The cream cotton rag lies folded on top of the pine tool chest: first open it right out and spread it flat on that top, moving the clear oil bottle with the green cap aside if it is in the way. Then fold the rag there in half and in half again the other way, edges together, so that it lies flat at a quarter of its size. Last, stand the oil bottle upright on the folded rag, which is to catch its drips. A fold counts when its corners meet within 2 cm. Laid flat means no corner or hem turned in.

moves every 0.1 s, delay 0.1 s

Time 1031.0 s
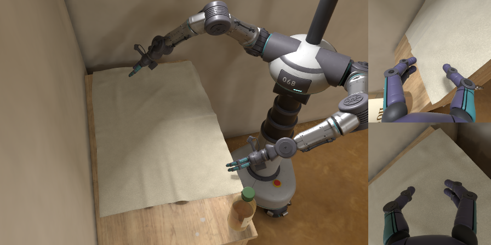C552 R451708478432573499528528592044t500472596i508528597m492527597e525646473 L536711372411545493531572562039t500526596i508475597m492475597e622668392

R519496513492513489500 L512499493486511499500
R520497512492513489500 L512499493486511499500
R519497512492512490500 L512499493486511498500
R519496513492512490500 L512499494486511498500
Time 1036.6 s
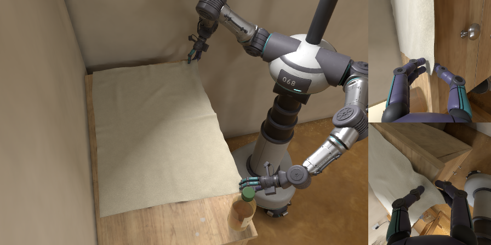C552 R507724510458582461559557557014t500487596i508513597m492512597e522645492 L546725361414550506550587496008t500510596i508490597m492491597e622679390

R501499500t500505500i500495500m500494500 Lt500495500i500505500m500506500
Rt500505500i500495500m500494500 Lt500495500i500505500m500506500
Rt500505500i500495500m500494500 Lt500494500i500505500m500507499
Rt500505500i500494500m500494500 Lt500493499i500506499
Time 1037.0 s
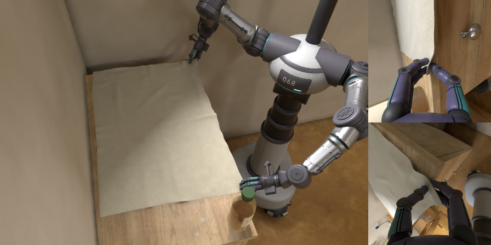C552 R507723510458582461559557557002t500493596i508507597m492505597e522645492 L546724361414550506550587496000t500505597i508494597m492496598e622678390

Rt500506499i500499499m500493499 Lt500495499i500508499
R501496501t500507499 L502494502t500494497i500505498
R502489503t500505497i500495498m500494497 L505487504t500482489i500514492m500516491
R504481505499504500500t500511494i500490496m500489494 L510480506t500472479i500522486m500524485
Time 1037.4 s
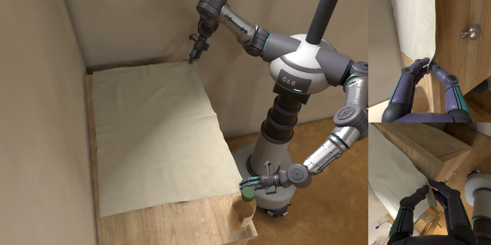C552 R508723511459582461559557557000t500495598i508506597m492503599e522645492 L546723362414550506550587496000t500505598i508495599m492497599e622677389

R505476506499510500500t500512493i500489496m500488494 L514475507t500469473i500526482m500527480
R503481504500509500500t500513493i500490496m500487494 L510481505t500471474m500526481
Rt500514492i500489495m500487493 L504492502i500524483
R500499500t500515492i500489495m500486493 Lt500472475
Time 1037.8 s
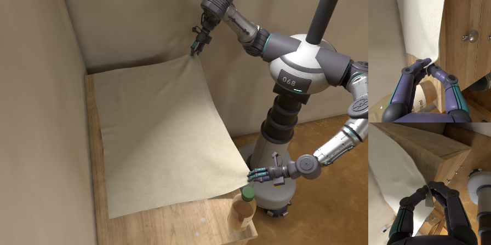C552 R509714513455582465564558551000t500495597i508504597m492503598e526641487 L551714364414550506550587496000t500502596i508497597m492499598e629668389

Rt500516491i500488494m500485492
Rt500517490i500487494
Rt500518489i500487493m500484491
R499498501500501500500t500519488i500486492m500483490 L501497502
R497491503500504501500 L503487507500499500500
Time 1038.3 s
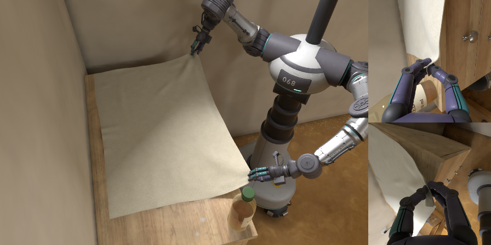C552 R509714513455582465564557551000t500496597i508503597m492502598e526641487 L551714364414550506550587496000t500502596i508497597m492499598e629668389

R495484505500507501500t500520486i500485491m500482489 L506477513500497500500
R493479506499509501500t500521486i500484491m500481489 L508470517500496501500
R491476506499510502500t500522485m500480488 L508465519500496501500
R490474506499511502500t500522484i500483490m500480487 L508462520500496500500
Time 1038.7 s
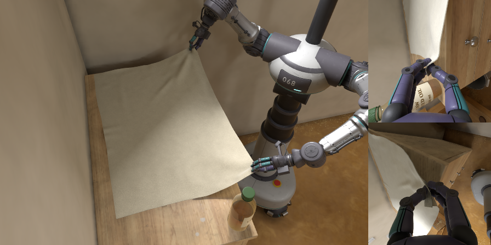C552 R507708515451581469568558544000t500496597i508503597m492502598e529639484 L553705369413549503549587498000t500502596i508497597m492499598e634659391

R489473507499512502500t500523483i500482489m500479487 L509460521500495500500
R489472508500513503500t500524482m500479486 L509458523500495501500
R489471508500513503500t500524481i500481488m500478485 L510457524500495501500
R489470507499513502500t500525481m500477485 L510457524500495500500
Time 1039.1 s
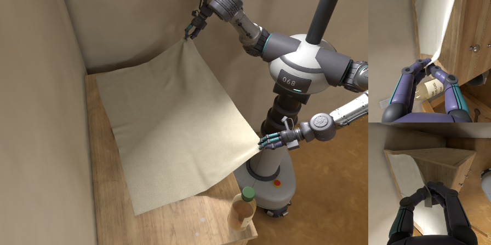C552 R502696518443579478573561530000t500496596i508502597m492502598e533637478 L557687379413549497549587502000t500502596i508498597m492499598e641644399

R489471508499513502500t500525480i500480487m500477484 L510457523500495500500
R489472508499513503500t500526478i500480486m500476483 L509458523500494501500e506471546
R490473507499512502500t500527478i500479486 L508461521500495501500e505477544
R492479505499509501500t500527477i500479485m500475482 L507470517500497500500e509488527
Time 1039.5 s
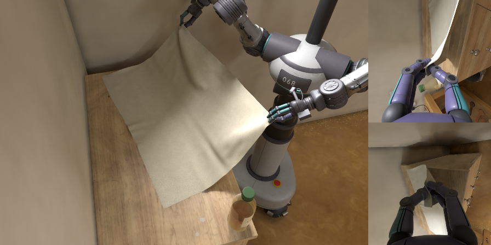C552 R497683521437577489575564515000t500497596i508502596m492501598e535637473 L561668389413548489548588506000t500502596i508498597m492500598e645630417

R494485503500507501500 L505478513500498500500e515498507
R495486503500506502500t500527476 L504480511500498500500e518503495
R494485504500506502500i500479485 L505478511500497501500e518505492
R493484505499507501500 L506475512500496501500e516505493
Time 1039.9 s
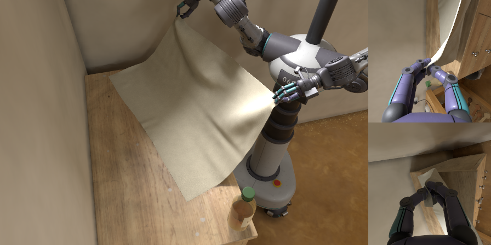C552 R494675523434575496575566505000t500497596i508501596m492501598e536637471 L563657395413548486547588508000t500502596i508498597m492500598e651628423

R495487503499506501500 L505479510500497501500e511503496
R498493501500503501500 L502490504e504501498
L500498500500499500500e500500499
L500500500
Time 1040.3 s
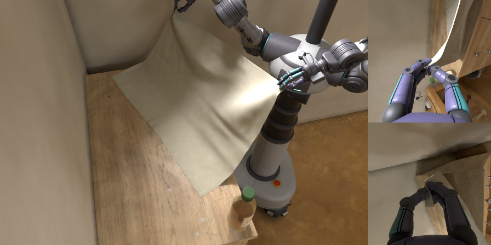C552 R492670525433574501574567499000t500497596i508501596m492501598e536638471 L565649399413547482546588509000t500502596i508498597m492500598e656629421

hold
hold
hold
hold
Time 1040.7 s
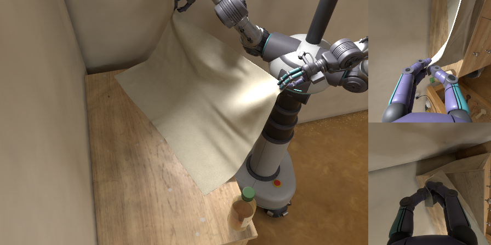C552 R492670525433574501574567499000t500497596i508501596m492501598e536638471 L565649399414547482546588510000t500502596i508498597m492500598e656629421

hold
hold
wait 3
R498500500500500499500 L504497502e505502498
R494501499 L507497503500499500500e508504496
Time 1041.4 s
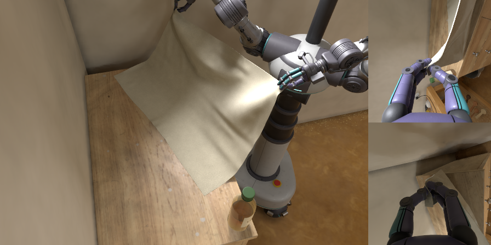C552 R492670525433574501574567499000t500497596i508501596m492501598e536637471 L565649399414547482546588510000t500502596i508498597m492500598e656629421

R485502496500499498500 L501508497500497500500e501502497
R476504492500498497500 L492522490500496501500
R469508489500498497500 L485532484500496501500
R466510486500499498500 L482537480500496501500
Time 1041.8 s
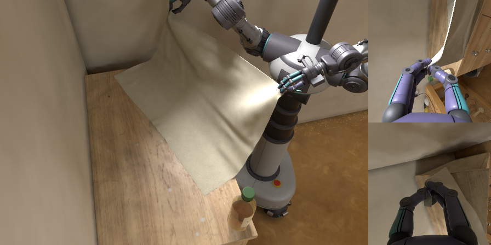C552 R485671523435576500576565500000t500497596i508501596m492501598e533640471 L565653398414546479545589511000t500502596i508498597m492500598e656630420

R464513484500499498500 L477539477499496501500
R464516482500498497500 L474538476499496501500
R464520479500498497500 L477531481500497501500
R464524478500498498500 L482523485500498501500
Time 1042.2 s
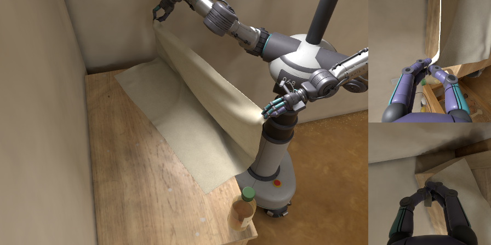C552 R469677516439579499579561502000t500497596i508501596m492501598e527646470 L555670388415545473543589513000t500502596i508498597m492500597e640630418

R465528478500498498500 L484519487500498500500
R466532477500498497500 L484519488500498500500
R467534477500498497500 L485519488500498501500
R470535478500498498500 L485519488499498501500
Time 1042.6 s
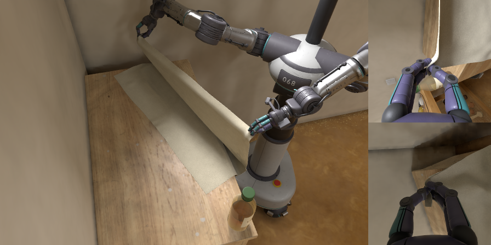C552 R454689505442582497581558505000t500497596i508501596m492501598e520656470 L547680382415545471542589515000t500502596i508498597m492500597e628635414

R473534480500499498500 L485519488499498500500
R476533483500499497500 L484520487500497500500
R481530487500498498500 L479527484500497501500
R486526490500498498500 L474535480500496501500
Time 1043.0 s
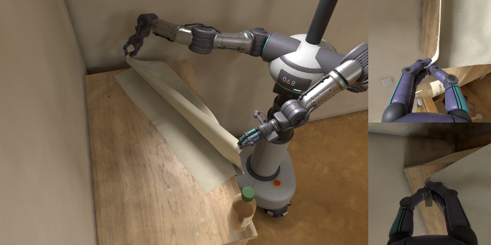C552 R441705496446584495584554507000t500497596i508501596m492501598e513667472 L540689376416544468541590516000t500502596i508498597m492500597e619642412

R490519493 L475537480500496501500
R494513496 L478536483500496501500
R498506499 L482532486500496501500
L486526489499497501500
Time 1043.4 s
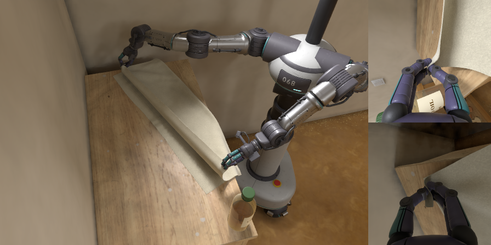C552 R436714493448585494585553508000t500497596i508501596m492501598e511675475 L528707367418543462539590518000t500502596i508498597m492500597e604663407

R500499500 L491518493m500524482
L495512496
L498506498
L499501499
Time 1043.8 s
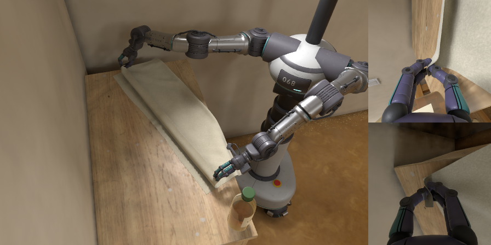C552 R436714493448585494585553508000t500497596i508501596m492501598e511675475 L524714364418542460538591518000t500502596i508498597m492500597e602670406

hold
hold
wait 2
L501499500
hold
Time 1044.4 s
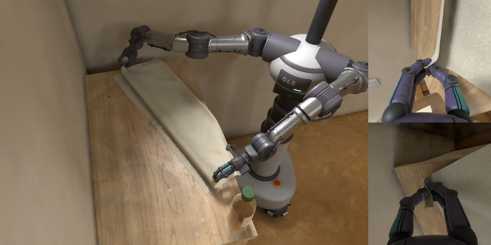C552 R436714493448585494585553508000t500497596i508501596m492501598e511675475 L524714364418542460538591518000t500502596i508498597m492500597e602671406

hold
hold
R500502500 L500501500
R500503500501500501500t500522482i500484489m500481486 L500503500t500477481i500518487m500519486
R500502500t500505494i500500497m500497495 Lt500494494i500503496m500502496
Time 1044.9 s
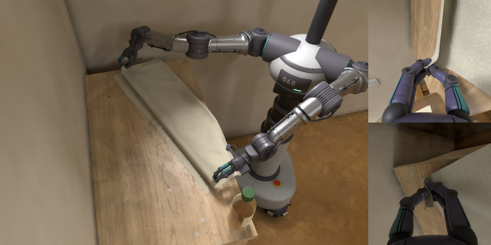C552 R436715493447585494584553508000t500497596i508501596m492501598e511675475 L524714364418542460538591518000t500502596i508498597m492500597e602671406

Rt500487500i500515501m500515499 L501501500501500500500t500513499i500487499m500485499
Rt500482501i500519501m500519500 Lt500518500i500483500m500481500
R500499500t500482501i500518501m500519500 L500500500t500520501i500483500m500480500
R499498499t500490500i500509500m500510500 L499498500t500511500i500491500m500489500
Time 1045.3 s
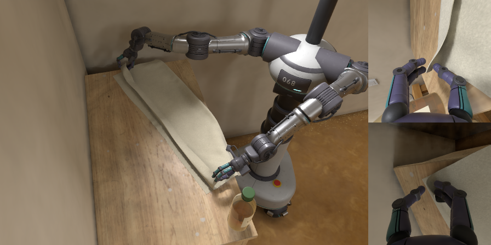C552 R436715492447585495584553509019t500484596i508515597m492515597e511675475 L524715364418542461538591519016t500514596i508486597m492487597e602672406

R497495498t500497500m500503500 L498495499t500503500i500497500m500496500
R495492496 L497491498
R494489495 L497487497m500501500
R493481496 L497481498
